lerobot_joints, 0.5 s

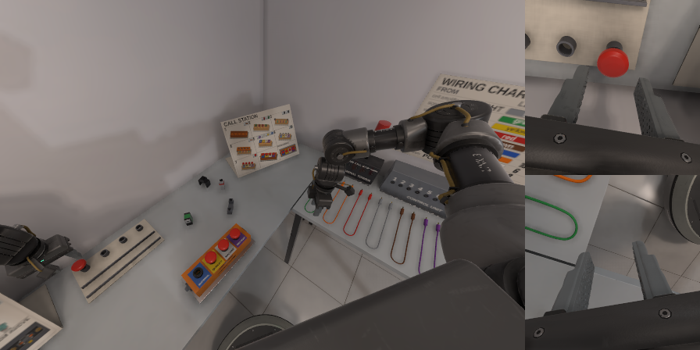R joints 94 49 -116 113 -67 -7 83, 451 -338 872, 1 0 -100, -94 34 0, 40. L joints 85 64 -106 93 -62 -13 145, 507 518 853, 18 9 -98, -47 88 -1, 47. Torso joints 759. Base. Camera 128 -23 1457, 67 -21 -71, -29 -96 0
{"right_j1.pos": 93.5, "right_j2.pos": 48.5, "right_j3.pos": -115.7, "right_j4.pos": 113.4, "right_j5.pos": -67.5, "right_j6.pos": -7.0, "right_j7.pos": 82.8, "right_grip.pos": 37, "left_j1.pos": 84.9, "left_j2.pos": 64.2, "left_j3.pos": -106.5, "left_j4.pos": 92.9, "left_j5.pos": -62.0, "left_j6.pos": -12.7, "left_j7.pos": 145.3, "left_grip.pos": 43, "t1.pos": 759.3, "forward.pos": 0.0, "left.pos": 0.0, "turn_left.pos": 0.0}

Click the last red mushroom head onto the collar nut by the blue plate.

{"right_j1.pos": 93.5, "right_j2.pos": 48.4, "right_j3.pos": -115.7, "right_j4.pos": 113.3, "right_j5.pos": -67.5, "right_j6.pos": -7.0, "right_j7.pos": 82.8, "right_grip.pos": 37, "left_j1.pos": 82.2, "left_j2.pos": 63.4, "left_j3.pos": -106.7, "left_j4.pos": 90.9, "left_j5.pos": -58.8, "left_j6.pos": -13.7, "left_j7.pos": 143.9, "left_grip.pos": 47, "t1.pos": 759.3, "forward.pos": 0.0, "left.pos": 0.0, "turn_left.pos": 0.0}
